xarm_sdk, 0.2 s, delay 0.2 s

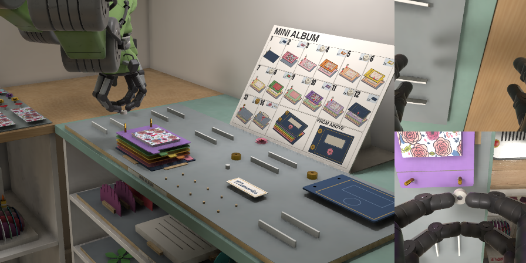R 368 198 900, 0 0 -100, -100 1 0, 10, tips 18 -13 131, 18 13 131, -18 6 130, -18 -6 130. L 503 434 888, 0 0 -100, -12 99 0, 122, tips 18 69 147, 18 -69 147, -18 -69 147, -18 69 147. Base. Camera -225 -936 1277, 55 77 -32, 81 -58 1
right.set_servo_cartesian([367.7, 198.4, 899.9, 180.0, 0.0, -90.7])
right.set_gripper_position(66)
right.move_thumb(18.5, -12.6, 131.3)
right.move_index(18.4, 13.1, 130.9)
right.move_middle(-18.4, 6.0, 129.9)
right.move_ring(-18.4, -5.7, 130.2)
left.set_servo_cartesian([503.1, 434.3, 887.6, -179.9, 0.1, -173.3])
left.set_gripper_position(819)
left.move_thumb(18.4, 68.9, 146.7)
left.move_index(18.4, -68.6, 147.0)
left.move_middle(-18.4, -68.9, 147.1)
left.move_ring(-18.4, 69.3, 146.5)
base.move(0.0, 0.0, 0.0)

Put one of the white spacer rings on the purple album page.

right.set_servo_cartesian([367.7, 192.2, 879.0, 180.0, 0.0, -90.7])
right.set_gripper_position(0)
right.move_thumb(18.5, -7.1, 128.2)
right.move_index(18.4, 6.2, 126.8)
right.move_middle(-18.4, 0.2, 126.6)
right.move_ring(-18.4, 0.2, 126.9)
left.set_servo_cartesian([503.2, 434.8, 887.4, -179.9, 0.1, -173.3])
left.set_gripper_position(815)
left.move_thumb(18.4, 69.3, 146.4)
left.move_index(18.4, -68.4, 147.1)
left.move_middle(-18.4, -68.8, 147.2)
left.move_ring(-18.4, 68.5, 146.6)
base.move(0.1, 0.1, 0.0)
